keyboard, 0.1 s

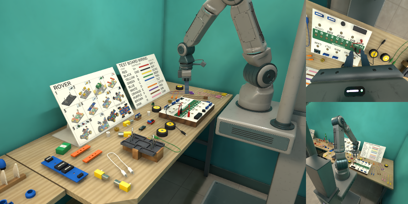R 192 430 1223, 9 100 0, -12 1 -99, 21. Base. Camera 609, 1 38 93, 100 -2 0

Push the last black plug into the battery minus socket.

> s5 k1 e3 l2
